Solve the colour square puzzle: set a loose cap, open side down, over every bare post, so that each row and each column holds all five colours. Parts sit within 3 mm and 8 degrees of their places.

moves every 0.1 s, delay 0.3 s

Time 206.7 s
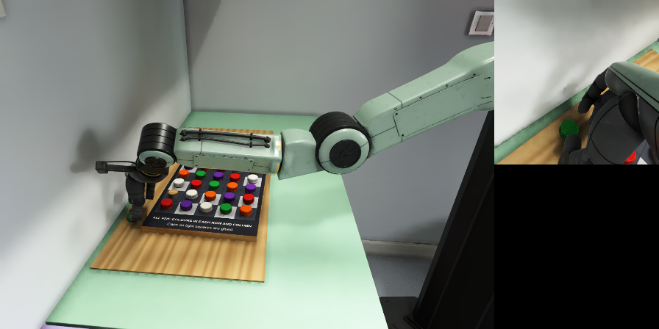C529 R433625411478597492466500594021t522528629i523585631m508552589r487548580e546570393

hold
R498505500
R497510500
R498512501
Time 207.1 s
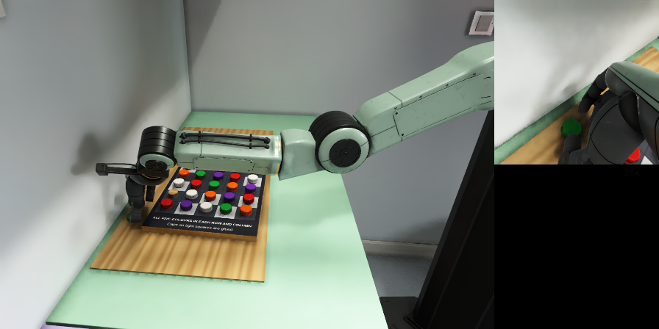C529 R433626411477597492467500594021t522528629i523585631m508552589r487548580e545570393

R500511501t500502500i500498500
R500508500t500505500i500495500
R500506500
Ri500495500
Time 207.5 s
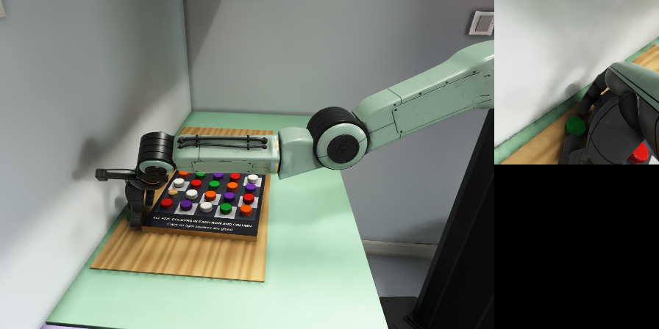C529 R432630411478597492467500594021t522528629i523585631m508552589r487548580e544567393

Ri500495500
Rt500502500i500495500
R500502500500500500500t500499500i500499500
R501500500t501501499i501499499m500500497r500500497
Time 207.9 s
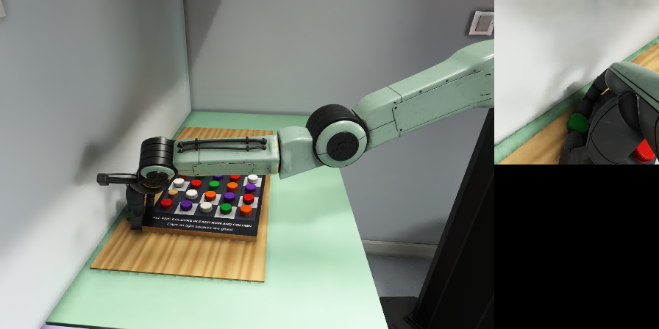C529 R432632411477597492467500594015t522532629i523580630m508552589r487548580e544566393

R501496499i500499499m500499496r500500496
R501491499t500503499i500497499
R501487500t500502500m500500496r500500497
R502489501r500501497
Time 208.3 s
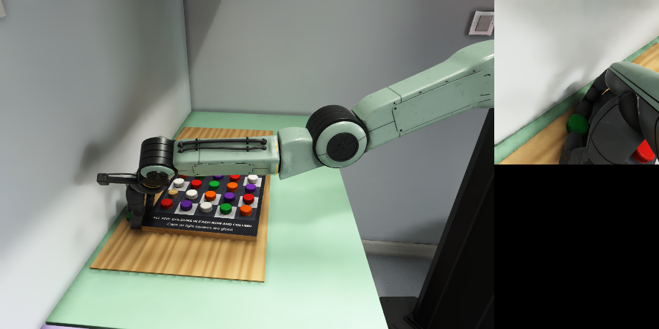C529 R432632412477597492467500594014t522531628i523578631m508552589r487548579e544567393

R501492501
R500496500m500501499
hold
hold
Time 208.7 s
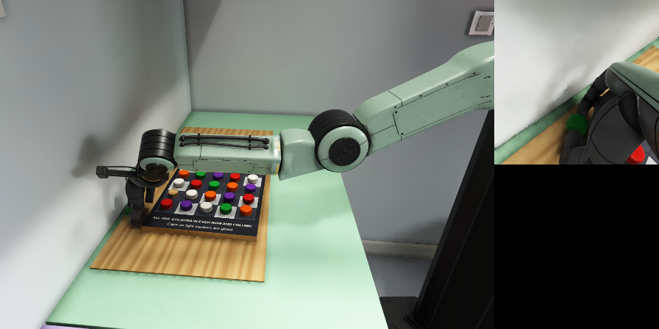C529 R432628412477597492467500594013t522533629i523578631m508552583r487549574e545569393

R500495500
R501489501
R506485505500498500500
R512484510500495500500
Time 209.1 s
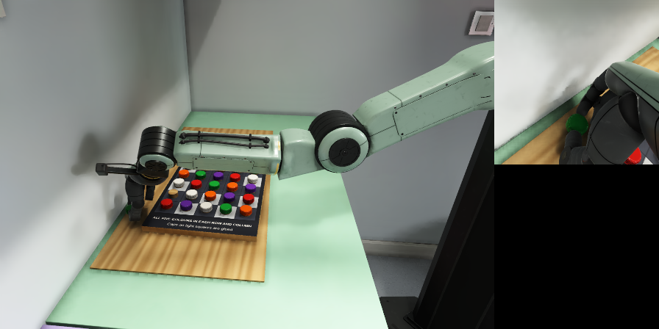C529 R432627412477597492467500594013t522533629i523578631m508553582r487549573e545569393

R519488516500493500500
R523494521500492499500
R525498523500492499500
R526500523500490499500
